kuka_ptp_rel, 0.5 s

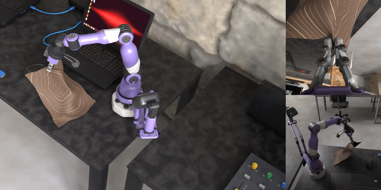R joints -6 7 97 30 59 -4, 348 -47 942, 25 -24 -94, 35 93 -15, 4. Camera 287 1290 2234, -18 -66 -73, -98 13 12

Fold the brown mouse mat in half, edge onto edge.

PTP_REL {A1 -1.79, A2 1.06, A3 -12.86, A4 17.39, A5 7.20, A6 -5.91}
GRIP(6.7)
